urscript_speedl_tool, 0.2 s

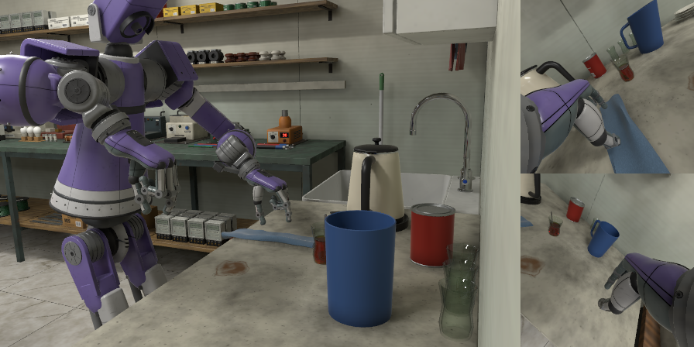R -185 210 789, 0 100 0, 97 0 -22, 11, tips 15 28 124, 15 65 125, 7 43 74, -10 40 66. L 26 362 1197, 14 98 -16, -86 20 47, 40, tips 15 -9 125, 15 -85 126, 6 -44 74, -10 -40 66. Camera 415, -1 20 98, 100 4 0

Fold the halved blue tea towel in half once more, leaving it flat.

speedl(in_tool([0.000, 0.000, 0.000, 0.00, 0.00, 0.00]), a=5) # right
rq_move(225) # right
set_thumb([0.000, 0.000, 0.000]) # right
set_index([0.000, 0.000, 0.000]) # right
set_middle([0.000, 0.000, 0.000]) # right
set_ring([0.000, 0.000, 0.000]) # right
speedl(in_tool([0.016, 0.189, -0.032, 0.36, 0.13, 0.06]), a=5) # left
rq_move(147) # left
set_thumb([0.000, 0.000, 0.000]) # left
set_index([0.000, 0.000, 0.000]) # left
set_middle([0.000, 0.000, 0.000]) # left
set_ring([0.000, 0.000, 0.000]) # left
